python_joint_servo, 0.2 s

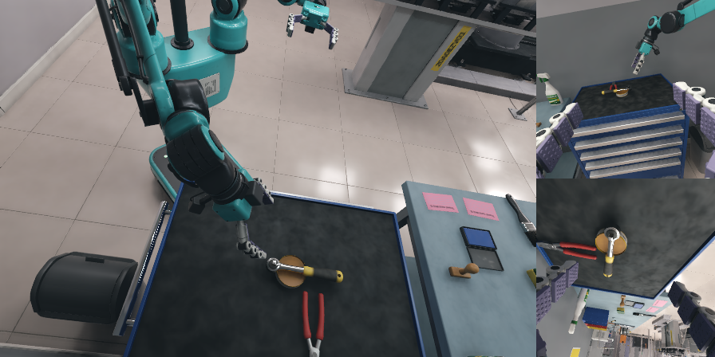R joints 15 50 106 29 73 -62, 796 -262 165, 40 36 -84, -68 74 -1, 116. L joints 36 4 145 86 84 94, 454 168 307, 67 -74 -7, -74 -67 6, 116. Torso joints 255. Camera 919 -468 694, -34 46 -82, 63 76 16
right.servo_j([0.261, 0.865, 1.848, 0.498, 1.269, -1.084])
right.gripper.move(0.116)
left.servo_j([0.620, 0.066, 2.536, 1.502, 1.461, 1.638])
left.gripper.move(0.116)
torso.move(0.255)

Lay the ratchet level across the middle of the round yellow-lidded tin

right.servo_j([0.272, 0.822, 1.851, 0.501, 1.282, -1.094])
left.servo_j([0.619, 0.066, 2.535, 1.500, 1.459, 1.639])
